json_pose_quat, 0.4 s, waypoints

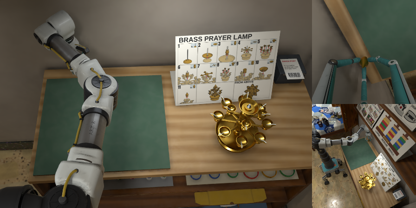R 784 -101 59, 14 2 -99, -54 84 -6, 25, tips 0 -19 199, 16 10 199, -15 9 199. Base. Camera -172 -360 1183, 55 -6 -83, -7 -100 3
{"arm": {"position": [0.784, -0.101, 0.059], "rotation": [0.070, -0.285, 0.956, -0.012], "gripper": 0.025, "thumb": [0.000, -0.019, 0.199], "index": [0.016, 0.010, 0.199], "middle": [-0.015, 0.009, 0.199]}, "base": [0.000, 0.000, 0.000]}

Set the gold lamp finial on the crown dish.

{"arm": {"position": [0.784, -0.099, 0.063], "gripper": 0.009, "thumb": [0.000, -0.003, 0.194], "index": [-0.005, -0.003, 0.191], "middle": [0.005, -0.003, 0.191]}}
